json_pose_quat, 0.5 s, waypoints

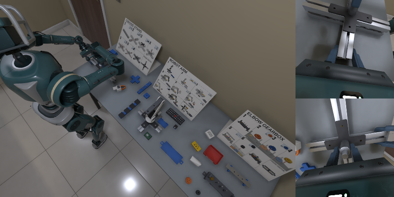R 443 -14 90, -1 1 -100, 15 99 0, 37. L 470 113 24, -16 -72 -68, -98 22 0, 40. Base. Camera -97 -740 1158, 41 20 -89, 53 -85 5
{"right": {"position": [0.443, -0.014, 0.090], "rotation": [0.004, -0.077, -0.997, -0.002], "gripper": 0.037}, "left": {"position": [0.470, 0.113, 0.024], "rotation": [0.315, 0.573, -0.714, 0.250], "gripper": 0.040}, "base": [0.000, 0.000, 0.000]}

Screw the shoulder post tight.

{"right": {"rotation": [0.002, 0.121, -0.993, -0.005], "gripper": 0.020}, "left": {"rotation": [0.315, 0.576, -0.712, 0.248], "gripper": 0.028}}
